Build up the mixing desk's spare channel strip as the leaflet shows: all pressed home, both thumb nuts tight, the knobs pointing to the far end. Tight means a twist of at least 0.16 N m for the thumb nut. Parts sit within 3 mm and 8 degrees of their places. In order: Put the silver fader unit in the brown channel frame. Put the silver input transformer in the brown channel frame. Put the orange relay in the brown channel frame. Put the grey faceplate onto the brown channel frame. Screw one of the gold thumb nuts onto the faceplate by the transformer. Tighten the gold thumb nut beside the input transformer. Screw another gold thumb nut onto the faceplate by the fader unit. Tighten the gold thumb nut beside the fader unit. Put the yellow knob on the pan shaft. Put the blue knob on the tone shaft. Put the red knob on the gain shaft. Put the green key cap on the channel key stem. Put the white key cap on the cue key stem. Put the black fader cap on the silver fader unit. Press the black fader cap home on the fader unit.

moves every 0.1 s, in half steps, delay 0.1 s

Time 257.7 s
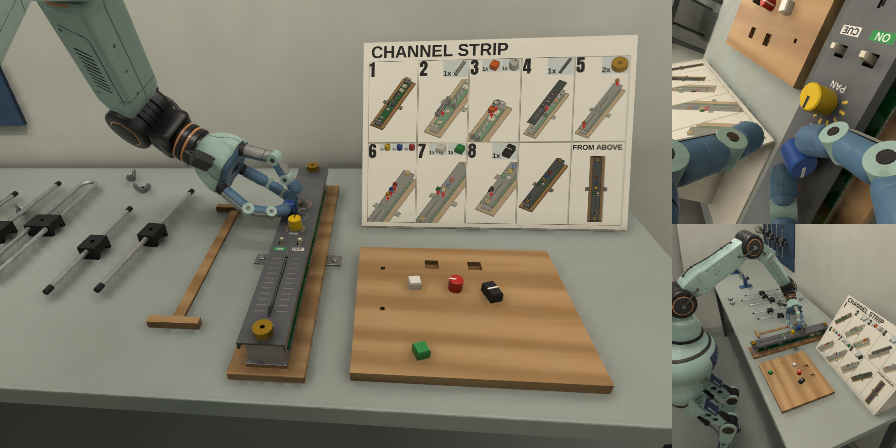C534 R477586387585547475455588513022t500477647i515508647m485508647e436491347

R499470498507500521500
R513468486508500526500
R526474474506500527500
R538484465508500527500
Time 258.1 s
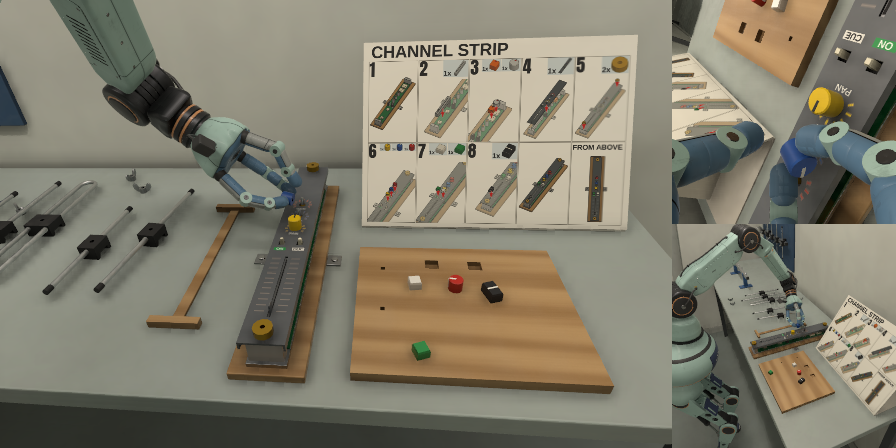C534 R479581385577560478442580517022t500477647i515508647m485508647e441478340

R545494458508500527500
R546498456508500526500
R546500456508500526500
R545502454508500526500
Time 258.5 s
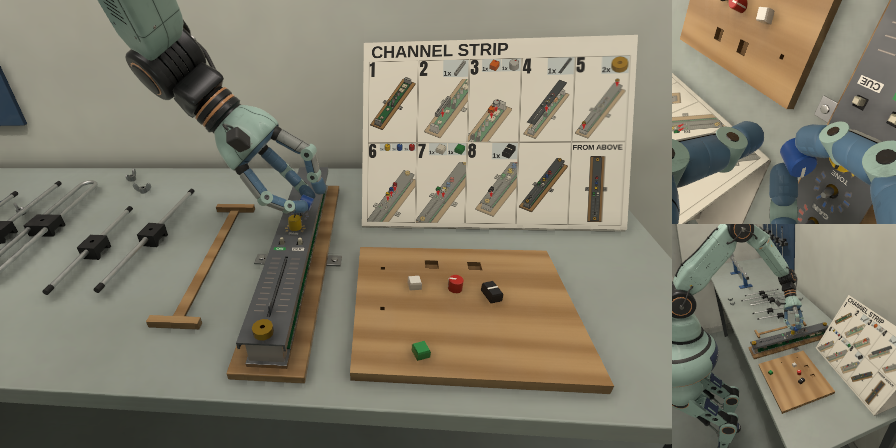C534 R488580377564575482428566521022t500477647i515508647m485508647e451466330

R547502453507502528500
R547504457507502528500
R549506461508500526500
R549508461508500526500
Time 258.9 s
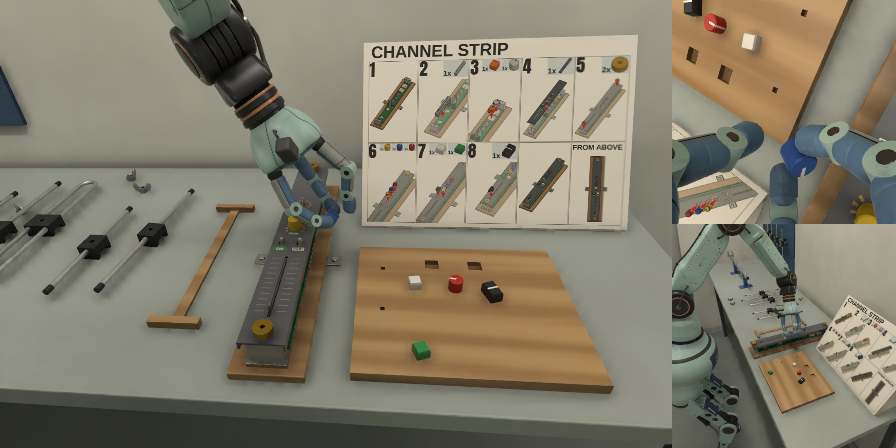C534 R497582367547587486416549525022t500477647i515508647m485508647e460459321

R551510460508500526500
R552514462508500526500
R550516463508500527500
R550516463508500527500
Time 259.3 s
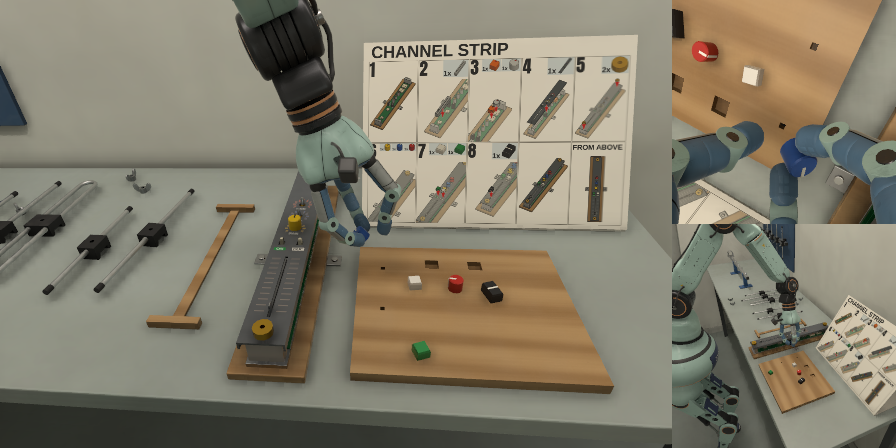C534 R507584360532594491409533526022t500477647i515508647m485508647e467457316

R550516463508500526500
R549514461508500526500
R549514461508500526500
R551514460508500526500
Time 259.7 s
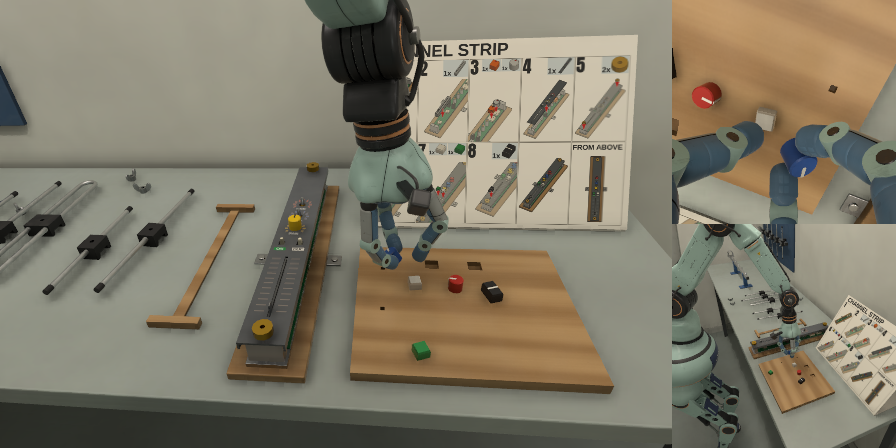C534 R518588351510599497405510528022t500477647i515508647m485508647e479458311

R549514461508498526500
R549516461508498526500
R548520464507500521500
R537526472505500513500
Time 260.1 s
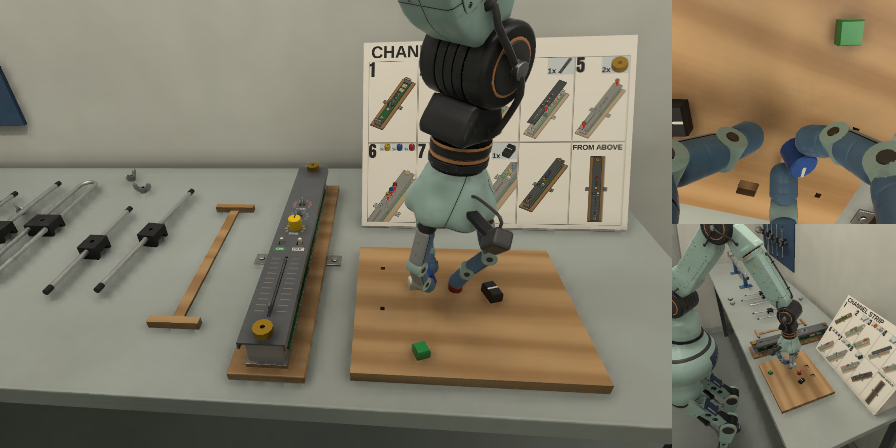C534 R529591343491600503405490528022t500477647i515508647m485508647e492463307

R522528483
R511526491
R507520496
R503512498
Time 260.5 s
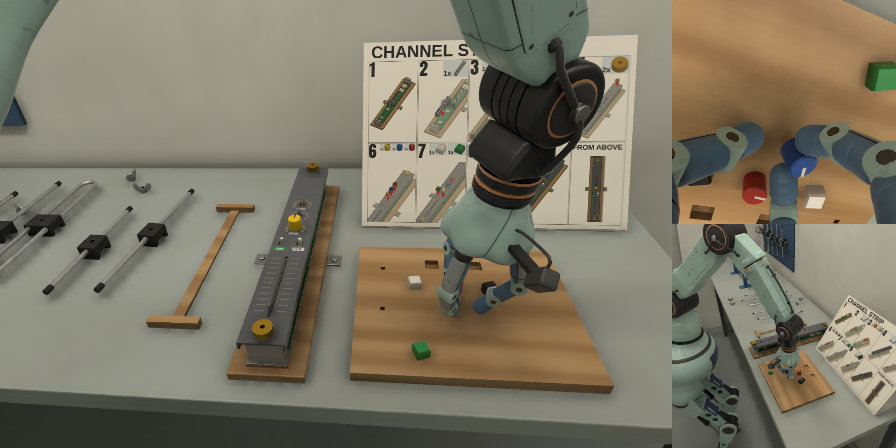C534 R533597340487599504405486528022t500477647i515508647m485508647e497467308

hold
hold
hold
hold
R500504500
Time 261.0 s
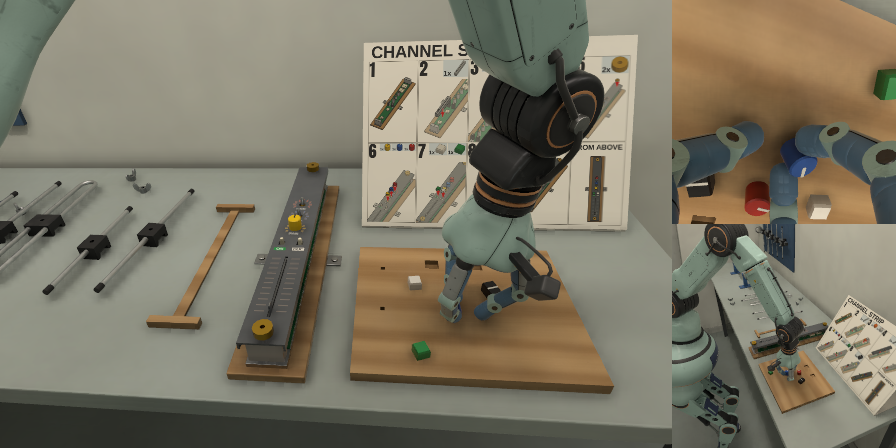C534 R533598339487599504405486528022t500477647i515508647m485508647e497467308

hold
R500504500
R500504500
R500506500
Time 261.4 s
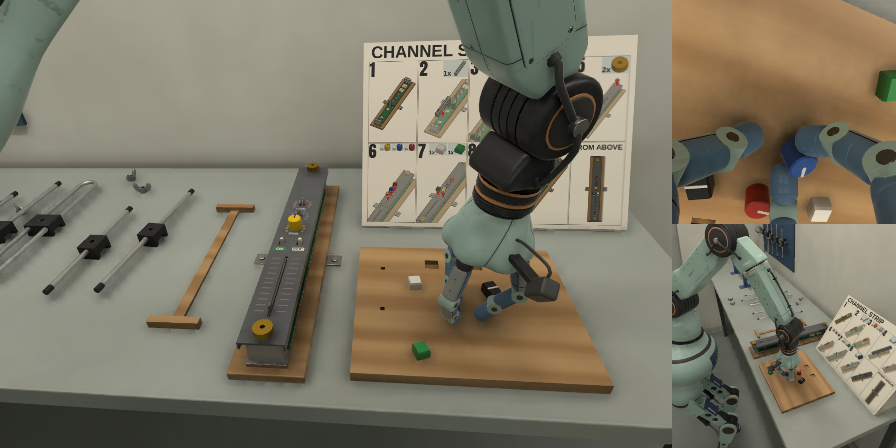C534 R533599339487599504405486528022t500477647i515508647m485508647e497468308

hold
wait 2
Ri502501500m498501500
hold
Ri502501500m498501500
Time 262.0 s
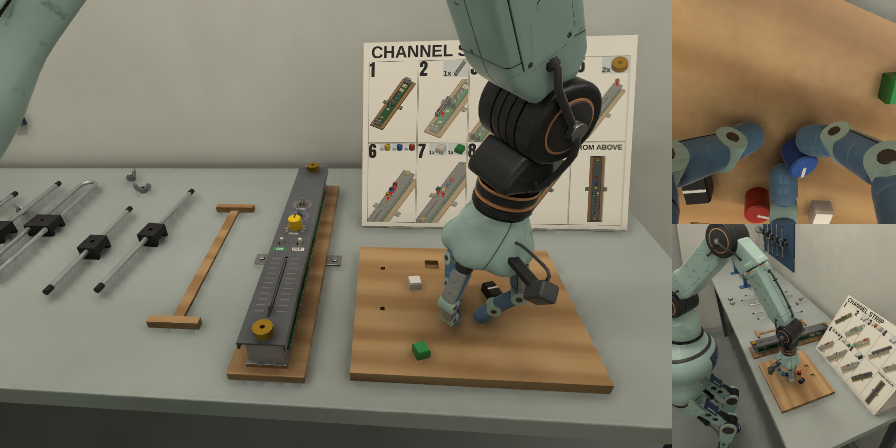C534 R533599339487599504405486528024t500477647i516509647m484509647e497468309

Ri502502500m498502500
Ri502502500m498502500
Ri502502500m498502500
Ri502501499m498501499
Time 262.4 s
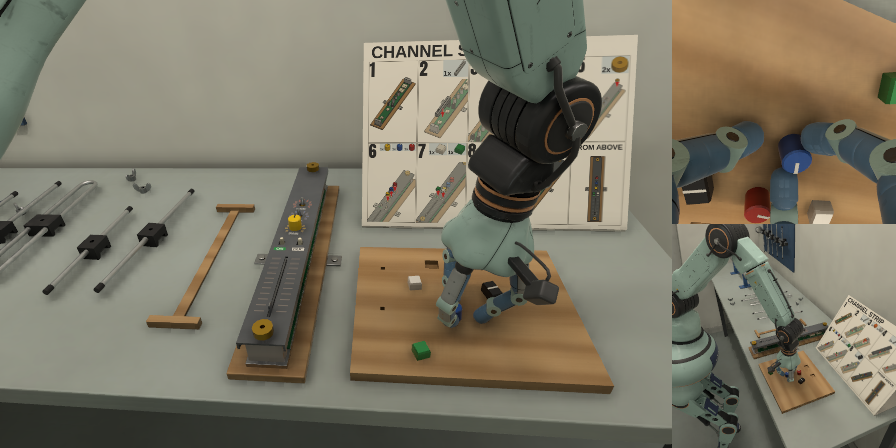C534 R533599339487599504405486528027t500477647i518511647m482511647e497468309

Ri503501499m497501499
Ri503502500m497501500
Ri503502501m496502501
hold
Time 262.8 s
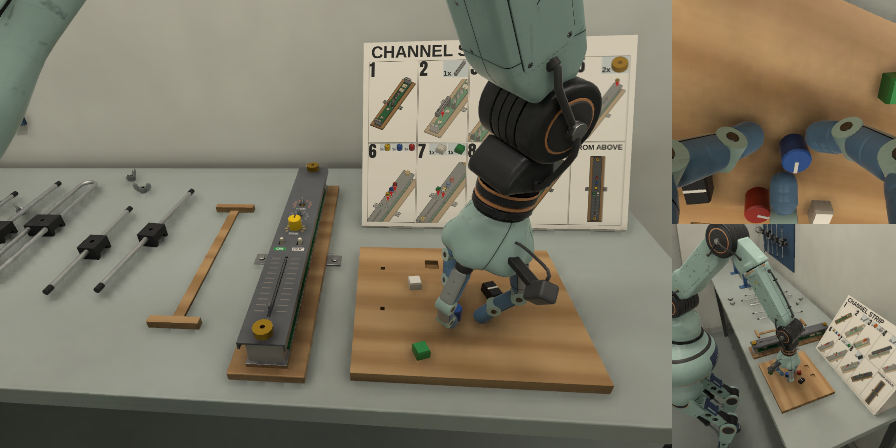C534 R533599339487599504405486528033t500477647i522513647m478512647e497468309

hold
R498500501499496498500t500499500i498499500m502499500
R497500502500492496500i498499500
R497500502499488494500
R494500501499486494500
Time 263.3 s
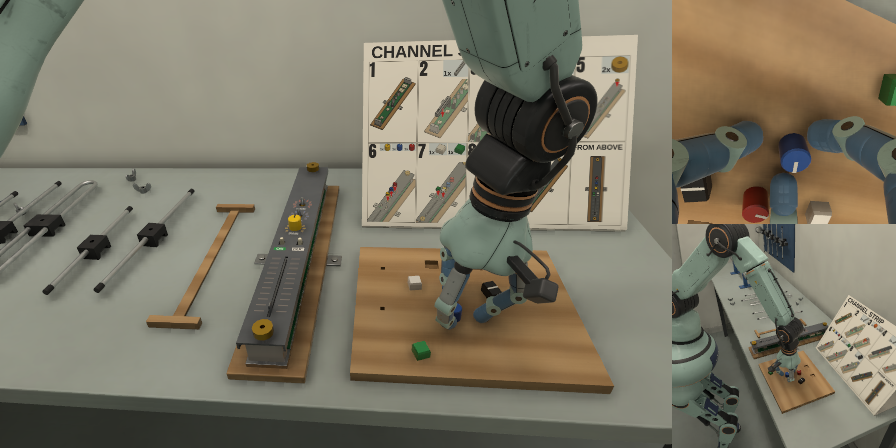C534 R533599340489599504404488524032t500477647i521512647m479512647e496467309

R494500501499484494500
R494500501499484494500
R495500503501484493500
R495500503501484493500
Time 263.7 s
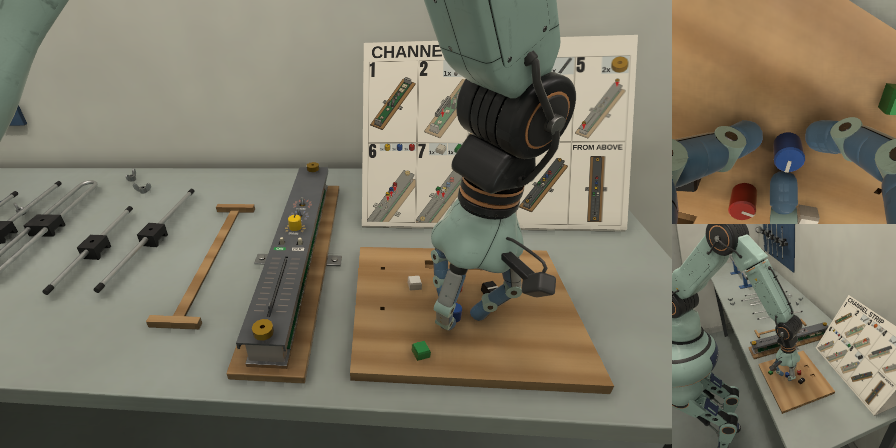C534 R532599340493600502401492514031t500476647i520512647m480512647e495466310

R494500501499488494500
R497500502497490495500
R497500502497492495500
R498500501499494494500
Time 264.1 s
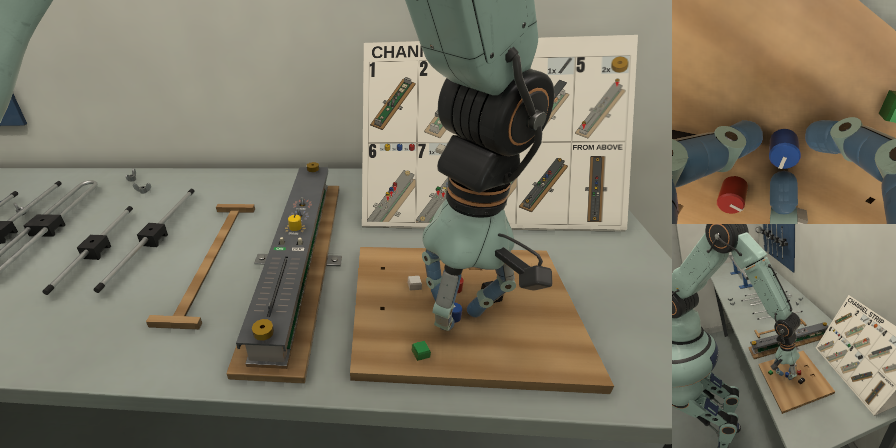C534 R531599340498600500400498503031t500476647i520512647m480512647e492465310

hold
hold
hold
Rt500505500i495497500m505498500
hold
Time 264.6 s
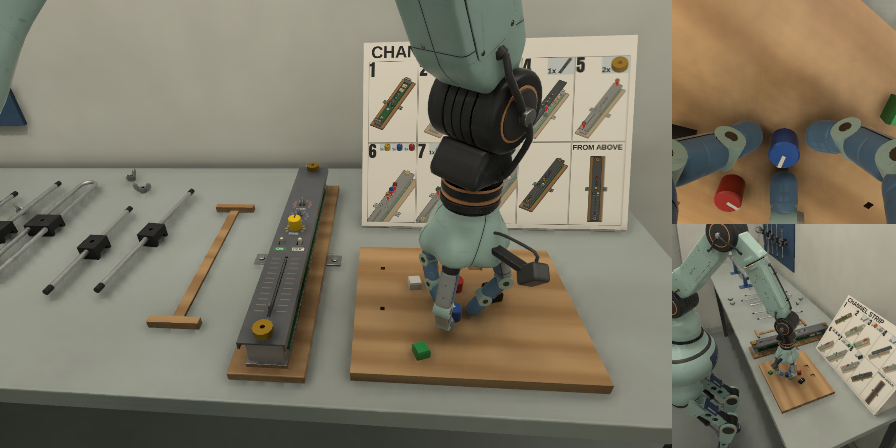C534 R531599340500600500400500501031t500476647i520512647m480512647e492465310

Rt500505500i495497500m505497500
R500502500t500505500i495497500m505497500
Rt500505500i495497500m505497500
Rt500505500i495497500m505497500
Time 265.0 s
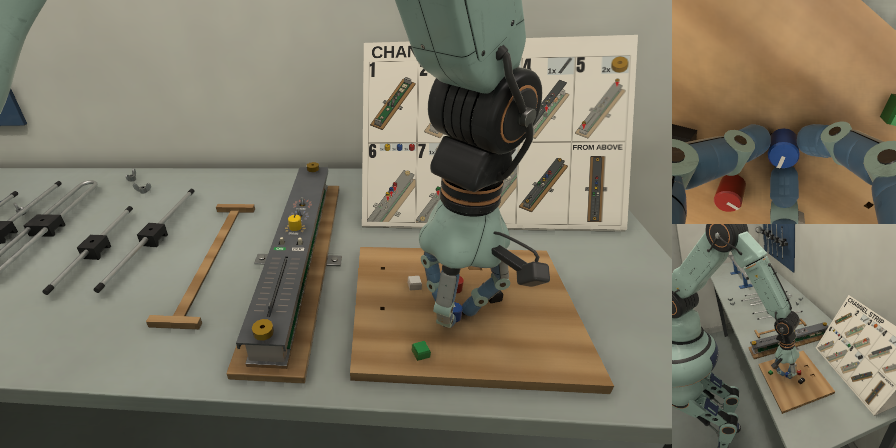C534 R531600340500600500400500501017t500483647i514508647m486509647e492465311

Rt500502499i497498498m503498498
Rt500505497i493496496m507496496
Rt500508495i489494493m511494493
Rt500508496m510494494
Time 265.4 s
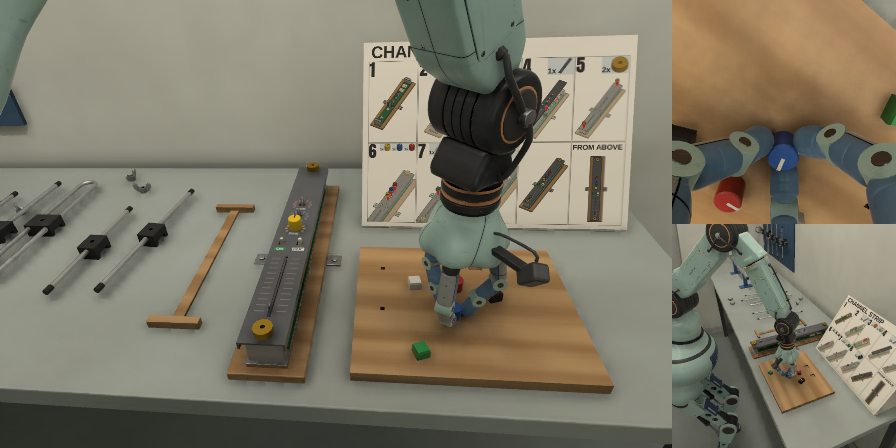C534 R531600340500600500400500501014t500485647i513508647m487508647e492465311

hold
Ri491495495m509495495
hold
hold
hold
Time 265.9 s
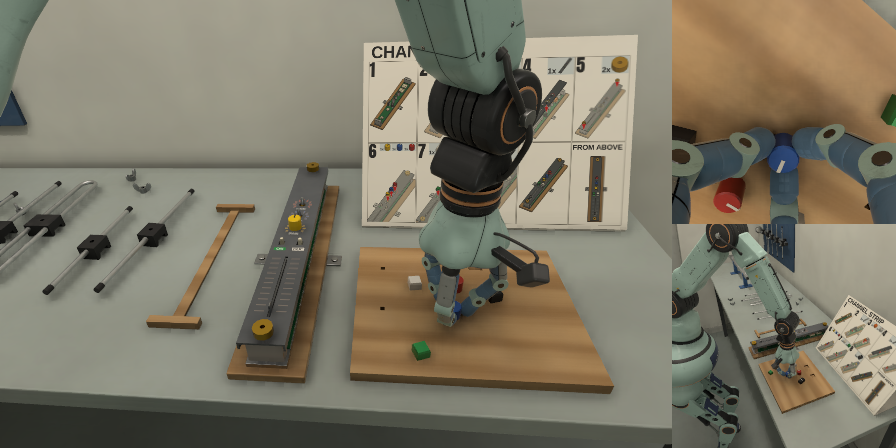C534 R531600340500600500400500501014t500485646i512507646m487508646e492465311

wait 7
R500492500t500512494i484491491m515491491
R500484500t500519490i476486484m523486484
R497482499t500520489i475485482m525485483
R496482500m525485482
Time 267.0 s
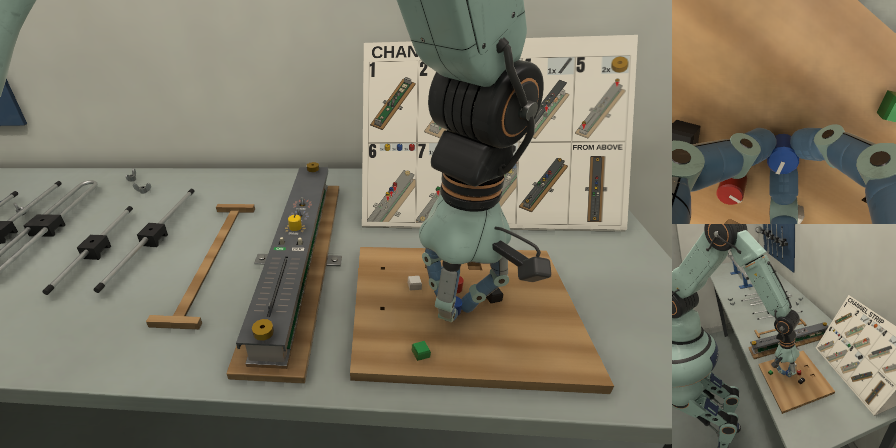C534 R531597340500600500400500501012t500486646i511506646m487507646e491463309

R491478508i476487483
R483472514500502500500
R471462526500504500500
R459460537500506500500
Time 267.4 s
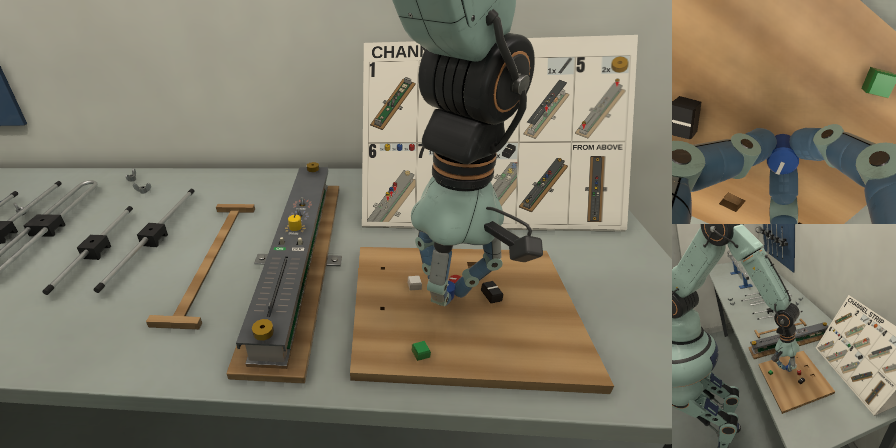C534 R527591343500600500400500503012t500486646i511506646m488507646e486460308

R451468548500508500500
R448482554498508501500
R447490557499508503500
R446492555501510502500
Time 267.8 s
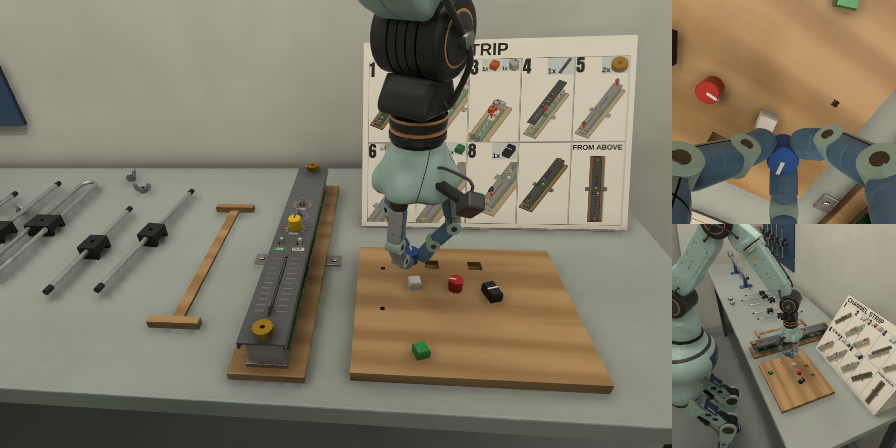C534 R517586353500600500400500508012t500486646i511506646m488507646e480458310

R445490554500510500500
R445490554500510500500
R443490557501510502500
R443492557501510502500
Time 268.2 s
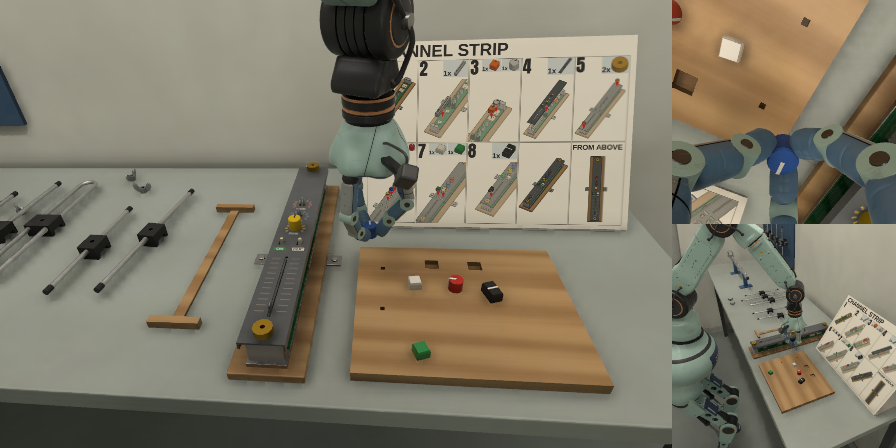C534 R504584366500600500401500517012t500486646i511506646m488507646e473458315

R444492555501508502500
R445492554500508500500
R447492553500510500500
R447496553501510502500
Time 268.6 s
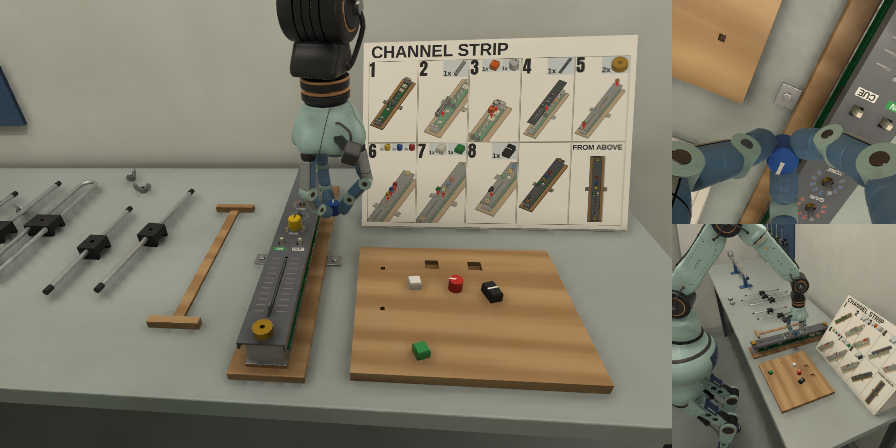C534 R492582378500600499403501523012t500486646i511506646m488507646e468460320

R453506543501508502500
R459516530503506501500
R468516520i475488483
R477512513500502500500
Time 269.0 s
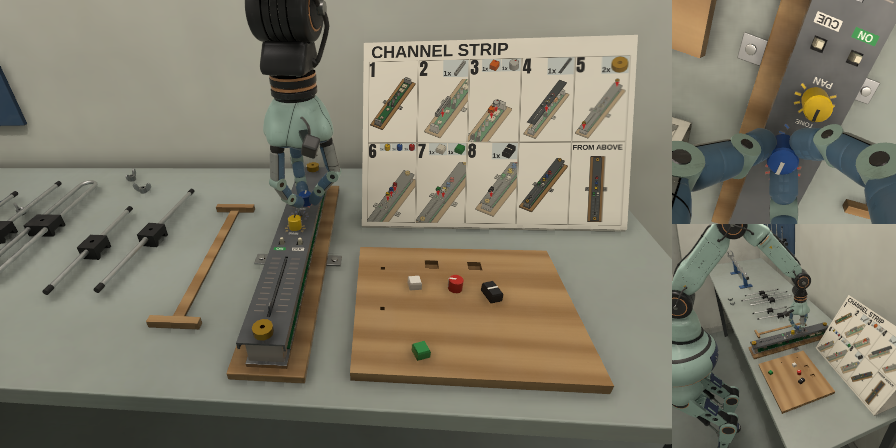C534 R483584385500600500404500528012t500486646i511506646m488507646e465462324

R490506506
hold
R500500500
hold
hold
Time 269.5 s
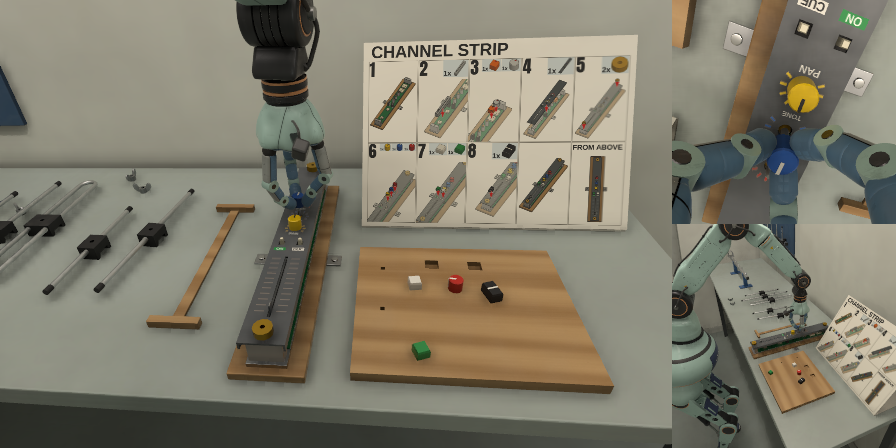C534 R481585386500600500404500528011t500486646i511506646m487507646e464463325

R500502500500496500500
R499504498500494500500
R501504497
R500504500500498500500
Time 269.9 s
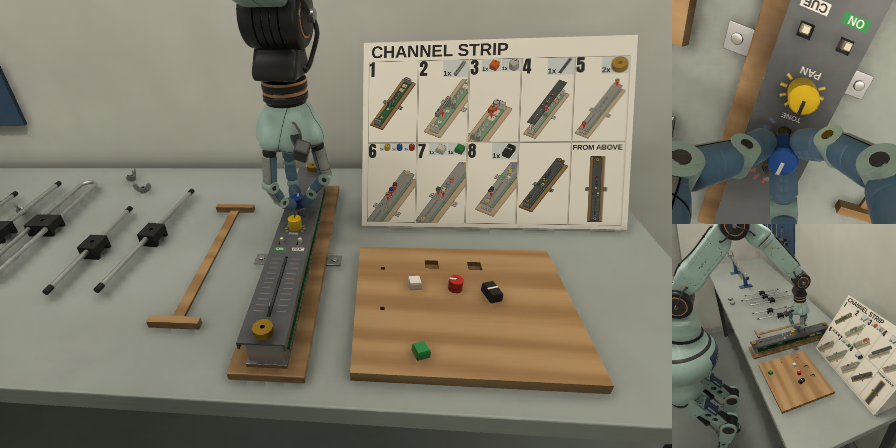C534 R481586386500600500403500526011t500486646i511506646m487507646e464463325

R500504500500498500500
hold
hold
hold
R500500500500502500500
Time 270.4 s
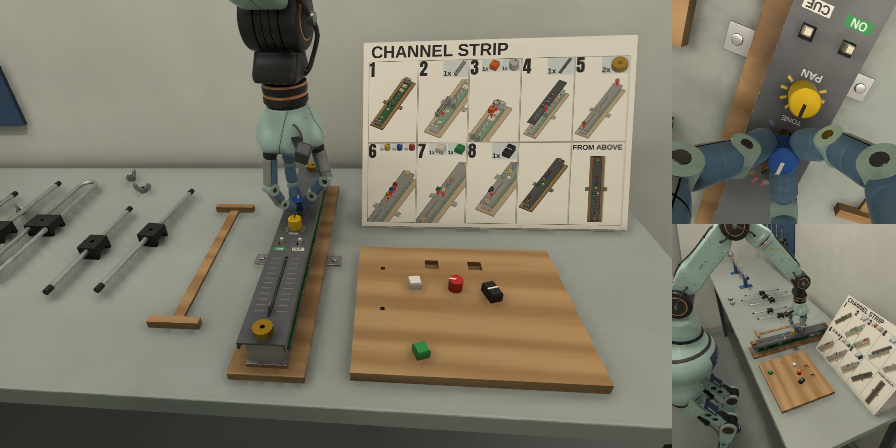C534 R481586386500600500403500525011t500486646i511506646m487507646e464464325

R499504498
R499506498500502500500
R500506500
R502504499
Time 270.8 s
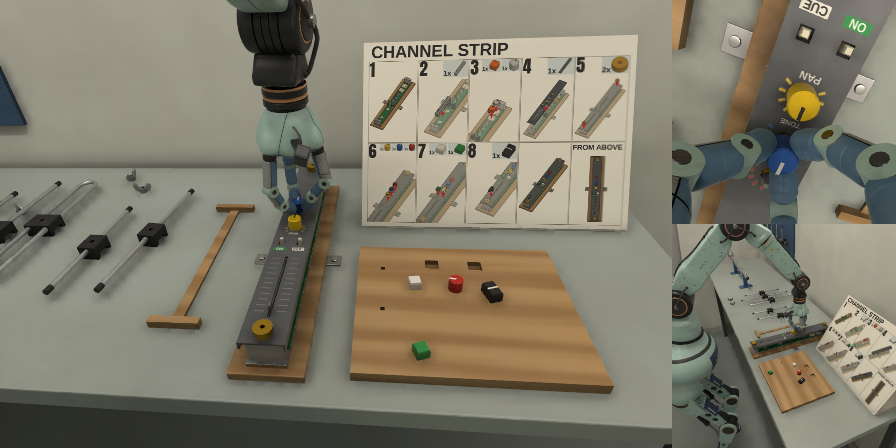C534 R481587386500600500404500526011t500486646i511506646m487507646e464464326

R502506499
Rt499517490i478490486m522487485
R501506497t499518489i477489484m524486483
Rt499519489i476488483m525486482
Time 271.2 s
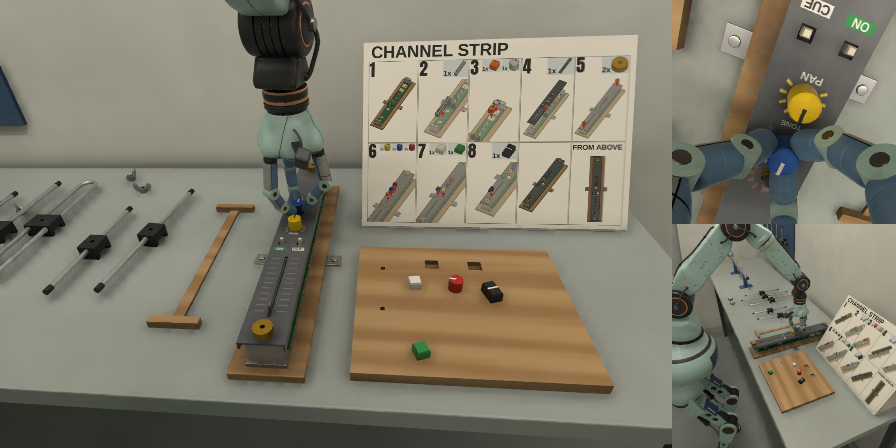C534 R481588385500600500404500526011t500487645i511507646m487507646e464464326

Rt499517490i478489485m523487484
Rt499518489i476487483m526485482
Rt499518490
Rt499518490
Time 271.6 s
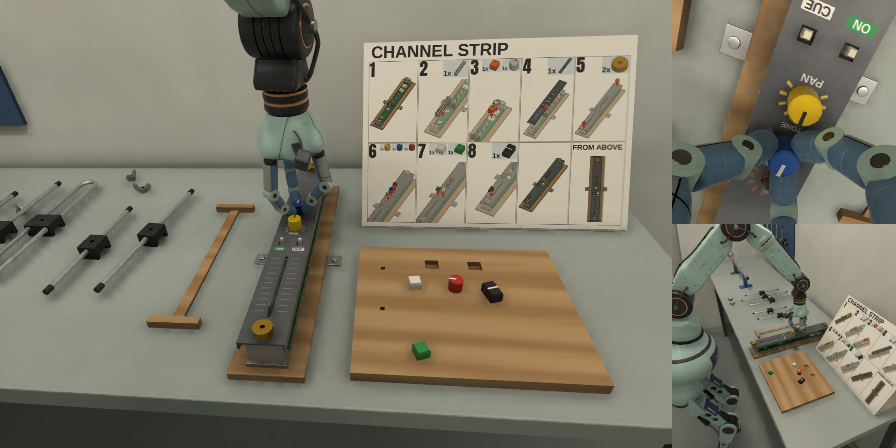C534 R481588385500600500404500526011t500487645i510508646m487507646e465464326

R500502500t499518490m526486482
R500504500
R500504500
R500506500t499512493i483490489m520489488
Rt499512494i484491490m519490489
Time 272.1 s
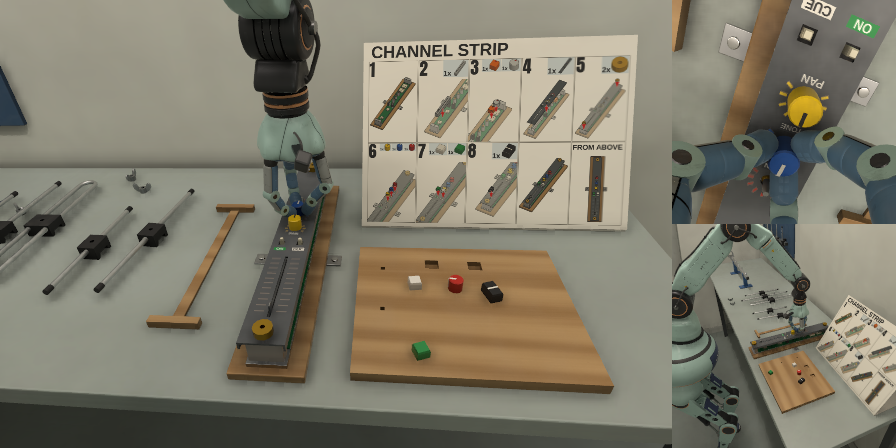C534 R481589385500600500404500526011t500487645i510508646m487508646e465465326

R500504500t499512494m520489488
R500506500t499514493i481490488m523488486
R500506500t499517491i478488485m525487483
R500506500t499519489i476487483m527486481
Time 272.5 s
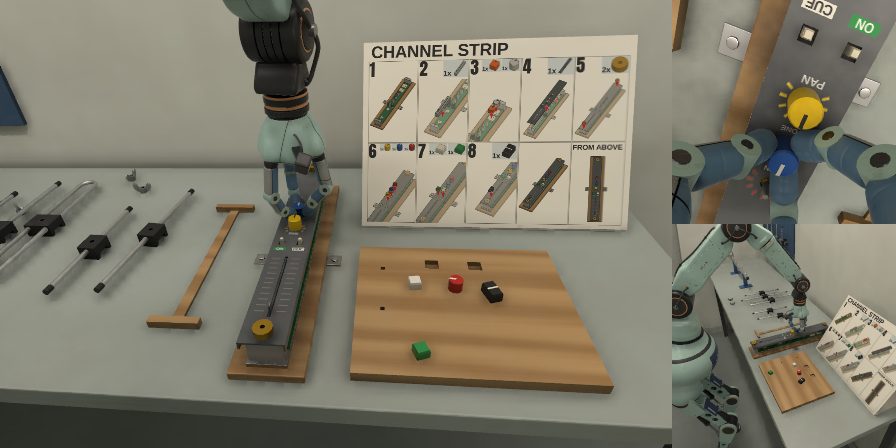C534 R481590386500600500404500526012t500487645i511507646m487508646e465465327

R499508498t499518490
Rt499518490m526486482
Rt499518490i477488484
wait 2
R500506500
R500502500t499518490m527486482
R500500500t499518490
R500496500t499518489
R500494500t499518489
R500492500t499518489m527486481
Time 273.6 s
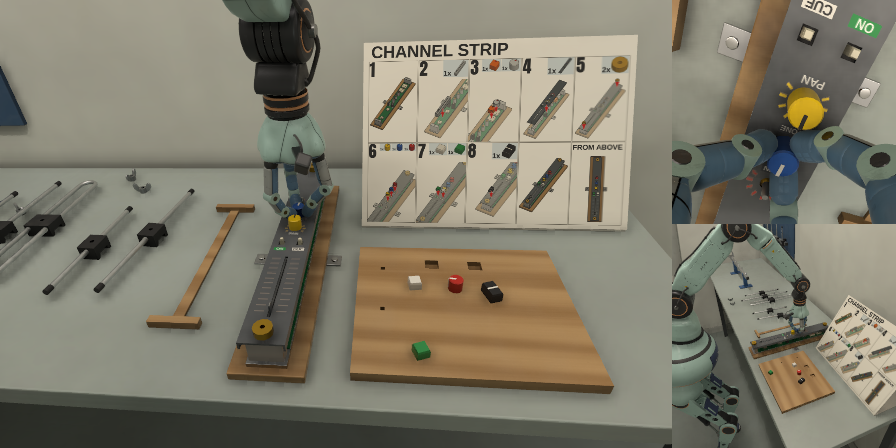C534 R481590386500600500404500526011t500487645i510507645m487508646e465465327

Rt499518490
Rt499518490
Rt499517490
Rt498517490
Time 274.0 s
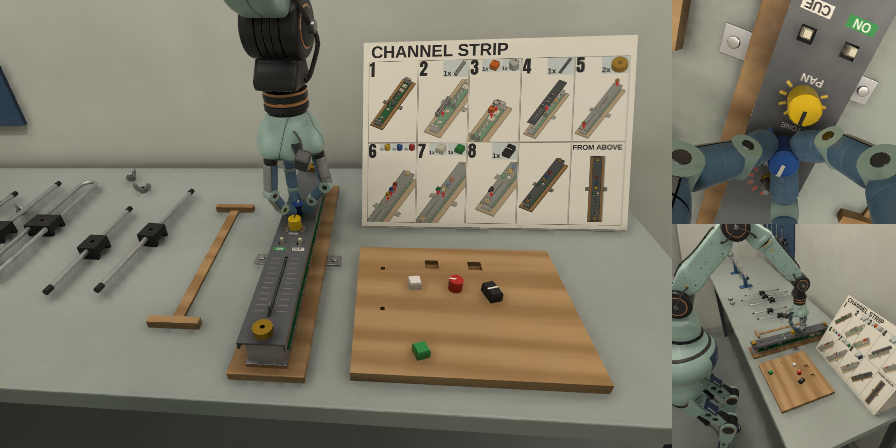C534 R481589386500600500404500526011t500487645i510507645m487508646e465465326

Rt499513493i482491489m521489487
R499498503t500505498i494497497m508496496
R498498505t500499500i501500500m499500500
Rt500497500i502501500m497502500
Rt500496500i503503500m496502500
